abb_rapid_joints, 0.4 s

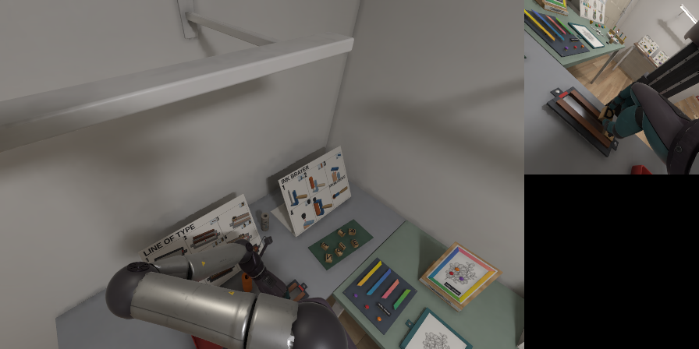R joints -50 91 -47 111 52 63 119, 255 -69 89, -18 -10 -98, -88 -42 21, 12, tips 15 29 124, 15 66 125, 7 45 63, -10 42 56, -22 42 51. Torso joints 879. Base. Camera 17 119 970, 65 -32 -69, -44 -90 0
MoveAbsJ [-49.5,91.4,-47.5,110.9,52.2,62.7,119.2], vmax, fine, tool0;
g_MoveTo 11.6;
Set_thumb [15.3,29.2,123.9];
Set_index [14.8,66.3,125.3];
Set_middle [6.8,45.3,62.7];
Set_ring [-10.4,41.9,55.9];
Set_little [-21.7,41.7,50.5];
Set_torso [879.5];
Set_base [0.0,0.0,0.0];

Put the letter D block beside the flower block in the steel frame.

MoveAbsJ [-44.1,93.4,-45.2,106.1,55.1,69.2,127.1], vmax, fine, tool0;
g_MoveTo 0.0;
Set_thumb [16.1,41.2,120.7];
Set_index [16.7,53.3,121.9];
Set_middle [6.8,44.5,62.7];
Set_ring [-10.6,42.1,55.8];
Set_little [-21.3,41.7,50.4];
Set_torso [877.1];
Set_base [-0.1,-0.1,0.0];
